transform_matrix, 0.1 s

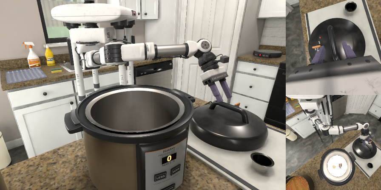R 528 681 148, 43 42 -80, 70 -72 0, 57. Camera 1226 447 436, -91 -13 -38, -14 99 -1
matrix: 0.574 0.699 0.427 0.528 0.560 -0.716 0.418 0.681 0.597 -0.001 -0.802 0.148; gripper: 0.057

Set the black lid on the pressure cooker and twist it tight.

matrix: 0.574 0.699 0.427 0.534 0.560 -0.715 0.418 0.688 0.597 -0.001 -0.802 0.136
